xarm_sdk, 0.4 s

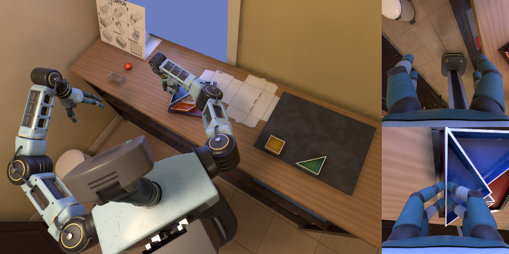R 586 -246 60, -9 -9 -99, -67 -73 13, 0, tips 18 -6 130, 19 8 131, -19 7 131, -19 -6 130. L 559 150 269, 0 0 -100, 0 -100 0, 112, tips 19 66 131, 19 -66 131, -19 -66 131, -19 66 131. Base. Camera -87 -140 963, 43 -8 -90, -47 -87 -15
right.set_servo_cartesian([586.1, -245.9, 60.1, 172.8, 0.5, -42.4])
right.set_gripper_position(0)
right.move_thumb(18.5, -5.7, 130.3)
right.move_index(18.6, 7.5, 131.0)
right.move_middle(-18.6, 7.3, 130.6)
right.move_ring(-18.6, -6.0, 130.1)
left.set_servo_cartesian([559.5, 149.6, 268.7, -180.0, 0.1, 0.0])
left.set_gripper_position(850)
left.move_thumb(18.6, 66.1, 131.0)
left.move_index(18.6, -66.1, 131.0)
left.move_middle(-18.6, -66.1, 131.0)
left.move_ring(-18.6, 66.1, 131.0)
base.move(0.0, 0.0, 0.0)

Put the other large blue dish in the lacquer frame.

right.set_servo_cartesian([586.5, -246.4, 47.8, 172.8, 0.4, -42.4])
right.move_thumb(18.5, 23.4, 111.1)
right.move_index(18.6, -35.9, 90.5)
right.move_middle(-18.6, -34.7, 92.1)
right.move_ring(-18.6, 34.1, 94.7)
left.set_servo_cartesian([559.5, 149.5, 268.7, -180.0, 0.1, 0.0])
base.move(0.1, 0.0, 0.0)
